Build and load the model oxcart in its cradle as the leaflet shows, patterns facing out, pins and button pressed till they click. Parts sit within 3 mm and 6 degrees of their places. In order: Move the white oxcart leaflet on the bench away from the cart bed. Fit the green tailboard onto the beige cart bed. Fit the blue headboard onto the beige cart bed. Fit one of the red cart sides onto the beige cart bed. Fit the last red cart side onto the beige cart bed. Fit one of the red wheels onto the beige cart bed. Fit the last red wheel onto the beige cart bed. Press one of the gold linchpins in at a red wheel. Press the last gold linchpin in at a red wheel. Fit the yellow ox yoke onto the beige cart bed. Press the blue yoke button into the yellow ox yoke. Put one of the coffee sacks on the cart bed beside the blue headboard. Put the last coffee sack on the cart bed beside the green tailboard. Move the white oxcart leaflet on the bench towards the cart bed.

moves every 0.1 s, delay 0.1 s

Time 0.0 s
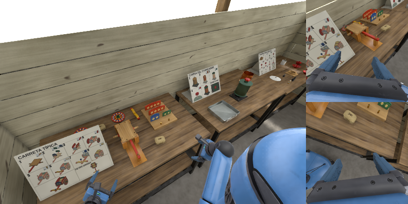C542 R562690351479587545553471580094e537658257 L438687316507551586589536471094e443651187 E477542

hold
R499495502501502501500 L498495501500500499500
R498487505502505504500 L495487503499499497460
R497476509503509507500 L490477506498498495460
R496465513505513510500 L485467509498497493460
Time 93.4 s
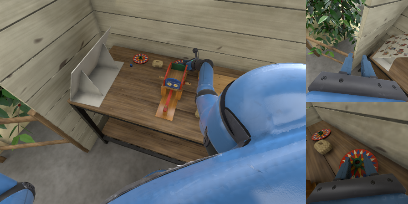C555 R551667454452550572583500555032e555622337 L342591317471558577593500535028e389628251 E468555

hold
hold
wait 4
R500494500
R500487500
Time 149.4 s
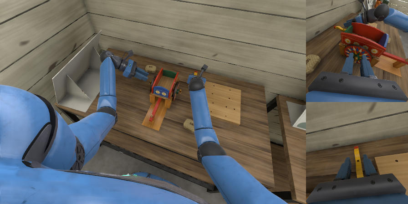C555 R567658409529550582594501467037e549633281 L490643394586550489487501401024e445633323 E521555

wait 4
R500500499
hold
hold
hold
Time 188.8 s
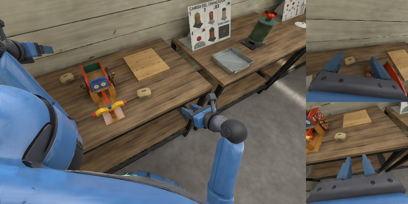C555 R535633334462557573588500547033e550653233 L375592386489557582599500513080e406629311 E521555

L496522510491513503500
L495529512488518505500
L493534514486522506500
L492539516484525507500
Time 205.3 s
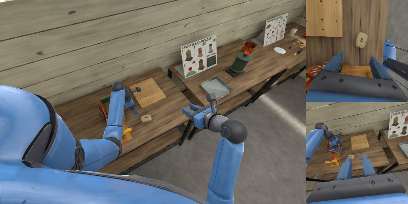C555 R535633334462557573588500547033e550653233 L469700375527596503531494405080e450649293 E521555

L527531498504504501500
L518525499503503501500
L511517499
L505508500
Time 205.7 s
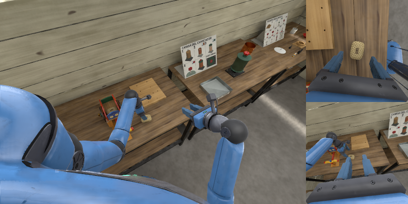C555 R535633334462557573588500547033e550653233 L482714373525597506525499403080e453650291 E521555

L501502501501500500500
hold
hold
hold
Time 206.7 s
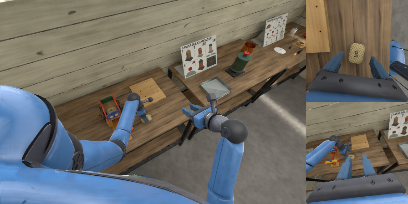C555 R535633334462557573588500547033e550653233 L484719373525597506524500403080e454649292 E521555

L503517500
L502515500
L502513500
L502511500
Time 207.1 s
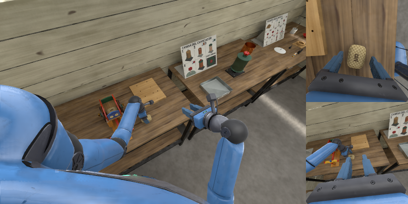C555 R535633334462557573588500547033e550653233 L485727374525597506524500403080e455649294 E521555

L501507500
hold
hold
L499499500500500500460
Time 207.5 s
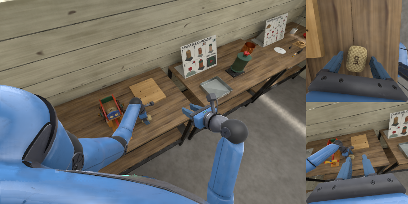C555 R535633334462557573588500547033e550653233 L485730374525597507524500403080e455648296 E521555

L499500500500500500460
L500500500500500500460
hold
L500499500500500500460
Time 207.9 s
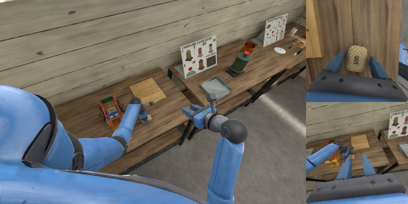C555 R535633334462557573588500547033e550653233 L485730374525597506524500403069e455648296 E521555

L500499500500500500460
L500500499500500500490
L500500500500500500490
L500499500500500500490
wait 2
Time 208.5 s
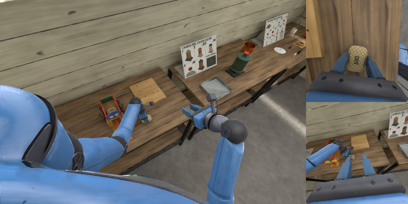C555 R535633334462557573588500547033e550653233 L485730374525597506524500403054e455648296 E521555

L500500500
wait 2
L500494500
L500488500
L498485500
L494482501500499500500
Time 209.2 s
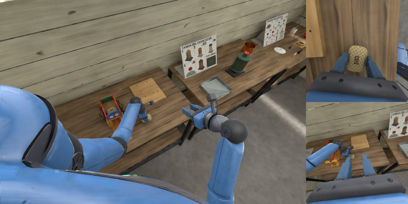C555 R535633334462557573588500547033e550653232 L485728374525597506524500403054e455648295 E521555

L488474503500498500500
L483467504501497500500
L477461506501496500500
L472456507501496501500
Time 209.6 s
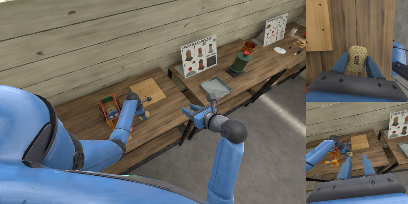C555 R535633334462557573588500547033e550653233 L480717375525597508527501404054e453650292 E521555

L467456509501496501500
L463459510500496501500
L458463511500496501500
L454468512501496500500
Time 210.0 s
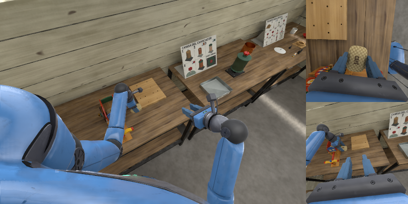C555 R535633334462557573588500547033e550653233 L466698379523597511533503406054e450649293 E521555

L451475513501495500500
L448482513501495501500
L447491513501496501500
L447498513501496501500
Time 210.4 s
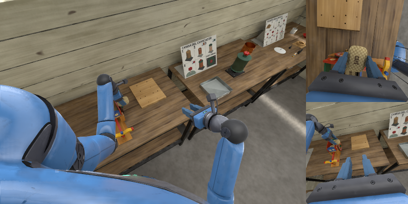C555 R535633334462557573588500547033e550653233 L445686385522596514540505408054e444647299 E521555

L453503512501496501500
L461506510501497501500
L471507507501497501500
L481505504501498501500
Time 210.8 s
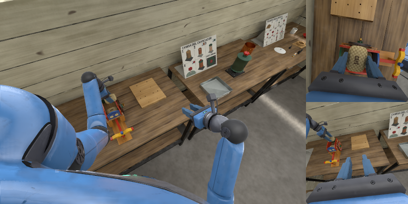C555 R535633334462557573588500547033e550653232 L424687391521596517544506411054e436643306 E521555

L491502502
hold
L500500500
hold
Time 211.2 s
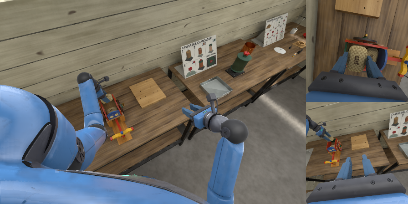C555 R535633334462557573588500547033e550653233 L419689392520596518546507411054e434642307 E521555

hold
L500499500
hold
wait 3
L500507500
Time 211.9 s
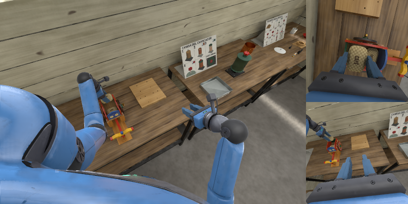C555 R535633334462557573588500547033e550653233 L419689392520596518546507411054e434642307 E521555

L499515501
L499519501
L499520501
L499518501
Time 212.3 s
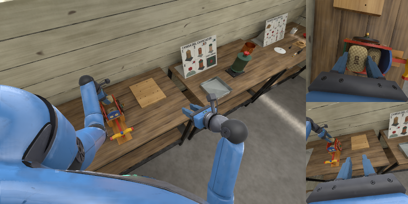C555 R535633334462557573588500547033e550653233 L419696393520596518546507411054e434642307 E521555

L498515502
L498512502
L499511501
L500509501
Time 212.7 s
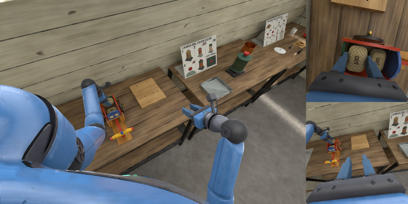C555 R535633334462557573588500547033e550653233 L418703393520596518546507411054e433641308 E521555

L500508501
L500507500
L500506499
L500506500
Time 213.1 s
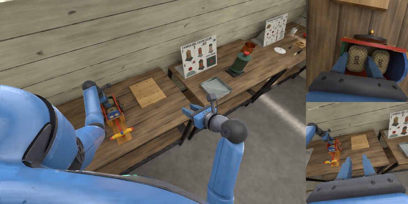C555 R535633334462557573588500547033e550653233 L418706394520596518546507411054e433641308 E521555

L500505500
L500503500
hold
hold
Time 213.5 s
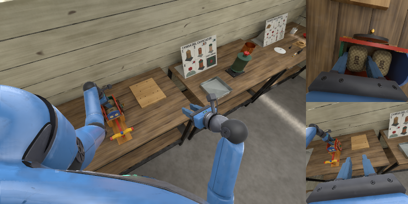C555 R535633334462557573588500547033e550653233 L418708394520596518546507411054e433641309 E521555

hold
L500500499500500500514
L500500499500500500503
hold
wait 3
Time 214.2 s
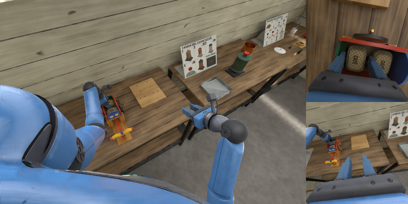C555 R535633334462557573588500547033e550653233 L418708394520596518546507411062e433641309 E521555

hold
hold
L500499500
hold
hold
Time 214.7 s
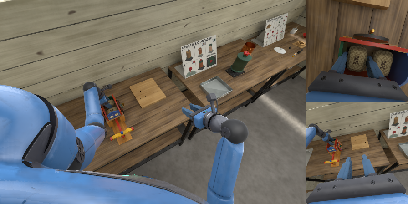C555 R535633334462557573588500547033e550653232 L418708394520596518546507411057e433641309 E521555

hold
hold
L498491499
L497482497
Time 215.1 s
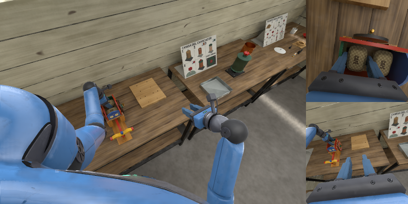C555 R535633334462557573588500547033e550653233 L418708394520596518546507411057e433641309 E521555

L496477495
L495474494
L495475495
L496481496
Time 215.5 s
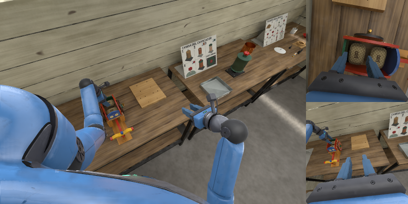C555 R535633334462557573588500547033e550653233 L416699392519596518546507411057e433642307 E521555

L498490498
L499497499
L500499500
hold
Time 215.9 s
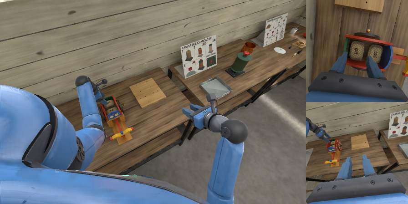C555 R535633334462557573588500547033e550653233 L415693391520596518546507411057e433642306 E521555

hold
hold
L505499493498499503460
L512499484495499506460
L519498476491500509460
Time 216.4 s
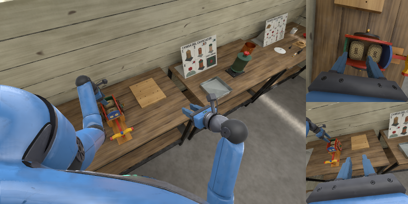C555 R535633334462557573588500547033e550653233 L416693390518597517546507412057e434643305 E521555

L523497472489500511500
L520497475491500510460
L515498481493500507460
L507499489
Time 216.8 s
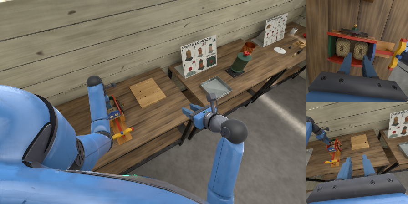C555 R535633334462557573588500547033e550653233 L424692379503600504546502411026e440646300 E521555

L501500497498500501500
hold
hold
hold
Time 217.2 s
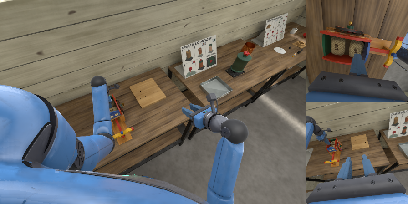C555 R535633334462557573588500547033e550653233 L426692376500600500546500411000e442647299 E521555

hold
hold
hold
hold
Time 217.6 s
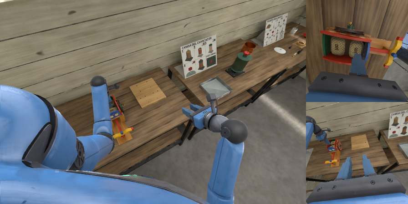C555 R535633334462557573588500547033e550653233 L426692376500600500546500411000e442647299 E521555

L500506500
L500512500
L501516500
L501517500
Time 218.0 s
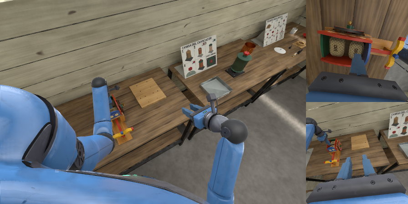C555 R535633334462557573588500547033e550653233 L426696376500600500546500411000e442647299 E521555

L500515499
L500511499
L500508500
L500507500
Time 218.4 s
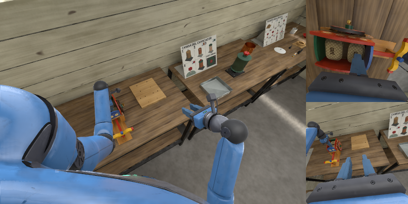C555 R535633334462557573588500547033e550653233 L426702376500600500546500411000e442647298 E521555

L500506500
L500505500
L500503500
hold
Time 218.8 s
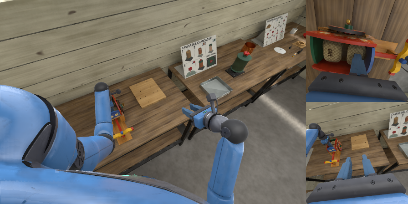C555 R535633334462557573588500547033e550653233 L426704376500600500546500411000e442647298 E521555

hold
L500500499
L500501499
L500501500
L500501500
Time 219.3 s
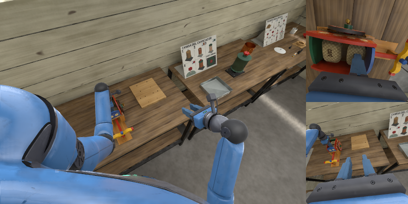C555 R535633334462557573588500547033e550653233 L426705376500600500546500411000e442647298 E521555

L500502500
L499503501
L499503502
L498503504
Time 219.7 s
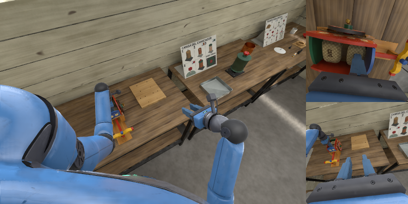C555 R535633334462557573588500547033e550653233 L426705377500600500546500411000e442647298 E521555

hold
L499503502
hold
L499504501
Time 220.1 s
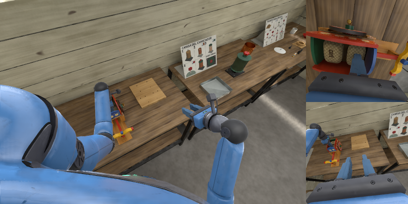C555 R535633334462557573588500547033e550653233 L426705377500600500546500411000e442647299 E521555

hold
hold
hold
L500498501
L500493501500500500540
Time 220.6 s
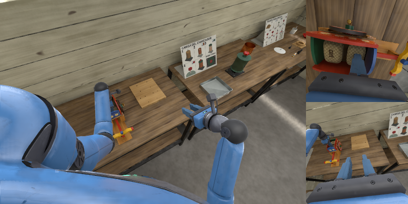C555 R535633334462557573588500547033e550653233 L425705378500600500546500411000e441647300 E521555

L500487501500500500540
L500482500500500500540
L500478499500500500540
L500477499500500500540
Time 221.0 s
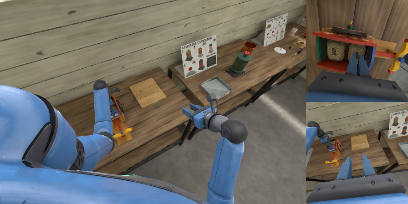C555 R535633334462557573588500547033e550653232 L426700377500600500546500411016e442647299 E521555

L500480500500500500539
L500484501
L500491501
L500497500
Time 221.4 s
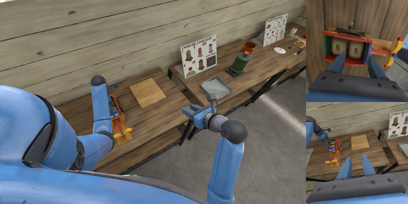C555 R535633334462557573588500547033e550653233 L426691377500600500546500411070e441646300 E521555

hold
hold
hold
hold
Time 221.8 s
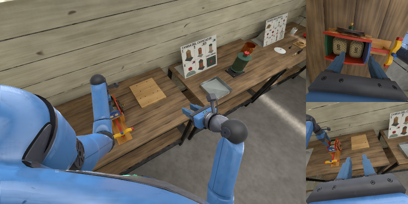C555 R535633334462557573588500547033e550653233 L426690377500600500546500411070e442646300 E521555

hold
L493498495499503502500
L485495488498507504474
L476492480497513507500
L468489473497517509500
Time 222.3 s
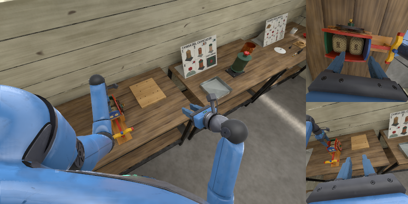C555 R535633334462557573588500547033e550653232 L422690375497600499541500409070e441647299 E521555

L460487467495521511500
L455485463494524513500
L453484462494525514500
L452484462494525514500
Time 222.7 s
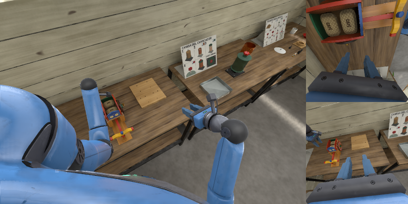C555 R535633334462557573588500547033e550653233 L405684362480598496511499401044e441650291 E521555

L452484463494525514500
L452483464494525514500
L453483464494525514500
L453483463494525515500
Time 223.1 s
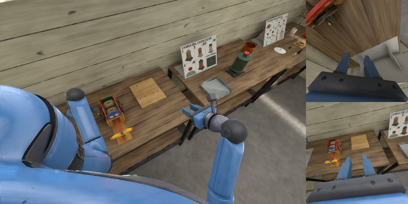C555 R535633334462557573588500547033e550653233 L384677346459591501474489404044e441652279 E521555

L453483464494525515500
L453483465494525514500
L453483465494525514500
L455483465494524514500
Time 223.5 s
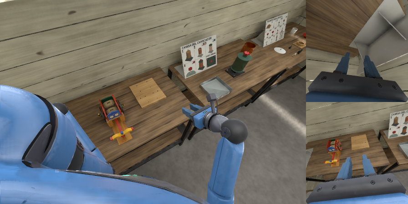C555 R535633334462557573588500547033e550653233 L363669330444582513444473422044e445654269 E521555

L460484469495522513500
L466486474496519512500
L474489480497514509500
L482493487498509506500
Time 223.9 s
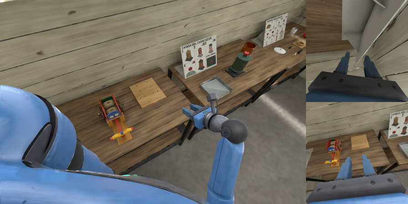C555 R535633334462557573588500547033e550653233 L345663317436572528428456447044e446654266 E521555

L491497494499505503500
hold
L500499500
hold
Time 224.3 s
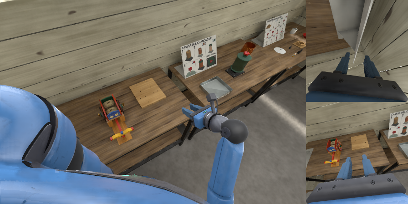C555 R535633334462557573588500547033e550653233 L340661314435569533425451454044e445654266 E521555

hold
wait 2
L495506500
L491512501
L489515502
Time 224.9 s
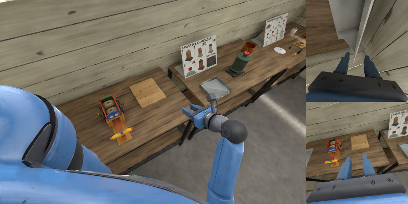C555 R535633334462557573588500547033e550653233 L339663314435569532426451454044e445654266 E521555

L489515502
L490513501
L491512501
L492511501
